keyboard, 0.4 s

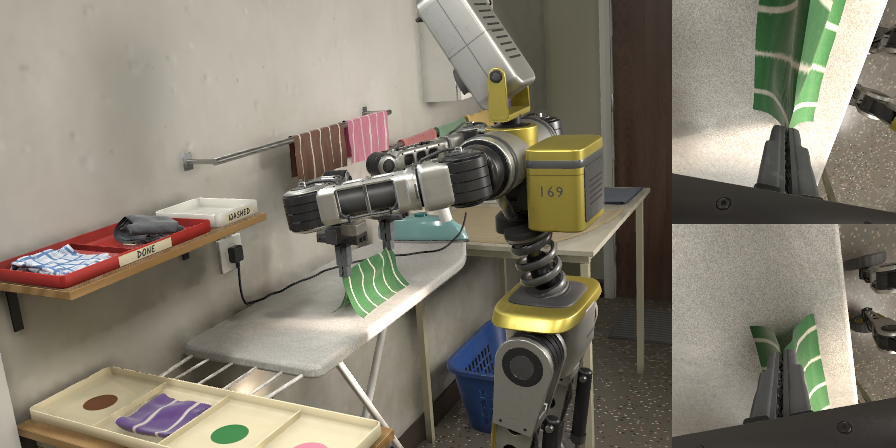R 81 526 1885, 0 100 0, 84 0 -54, 2. L -32 528 1700, 0 100 0, 84 0 -54, 2. Base. Camera 1513, -2 24 97, 99 10 0

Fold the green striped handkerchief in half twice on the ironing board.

R> d25 r26 s15 i1 j1 x2 L> d25 r25 s14 i1 j1 x2
